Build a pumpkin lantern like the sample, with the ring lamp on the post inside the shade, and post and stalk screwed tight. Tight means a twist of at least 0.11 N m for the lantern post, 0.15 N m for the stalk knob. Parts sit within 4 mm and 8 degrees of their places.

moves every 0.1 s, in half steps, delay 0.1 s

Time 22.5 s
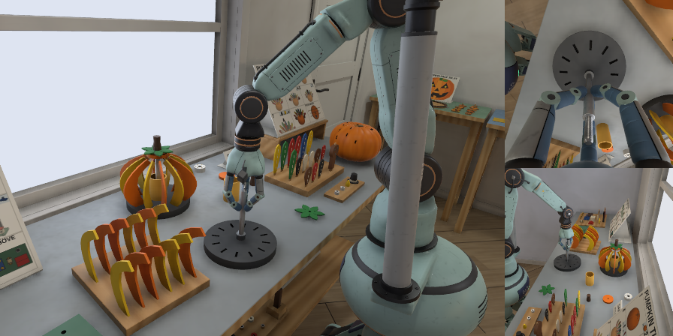C523 R499608446500600500424501565009t500488646i511505646m489507646e565489451

R498500502500608500500
R500500502500608500500
R500500502500610500500
R500500502502608500500
R500500500502610500500
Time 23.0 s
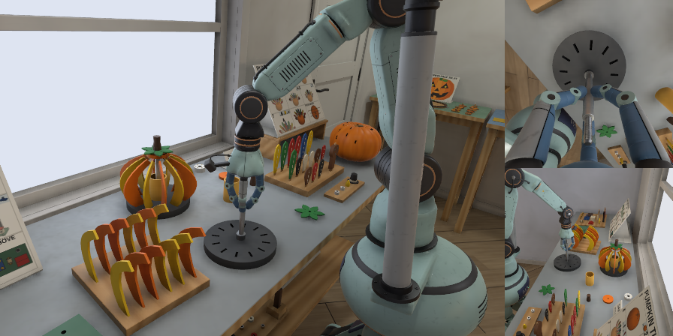C523 R499608446500600499517501599009t500488646i510506646m488506646e565489451

R500500500500610500500
R500500502500608500500
R500500500500602500500t500508496i490496495m509492494
R500500500500564500500t500503498i497499498m503497498
R500500500500524500500t500499500i501500500m499501500
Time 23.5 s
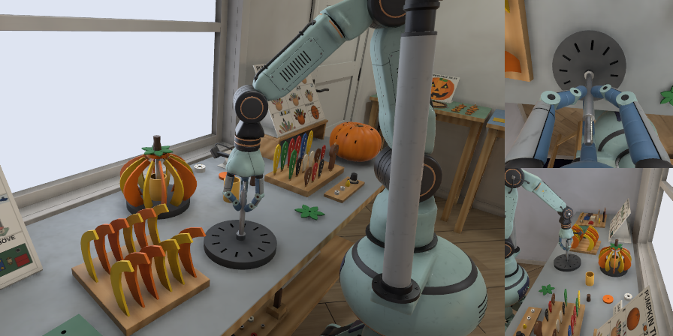C523 R499608446500600499591500542009t500488646i510506646m488506647e565489451

Rt500497500i503502500m498502500
Rt500495500i504503500m496502500
Rt500492500i506504500m494503500
Rt500494500i505503500m496503500
Rt500497500m498502500
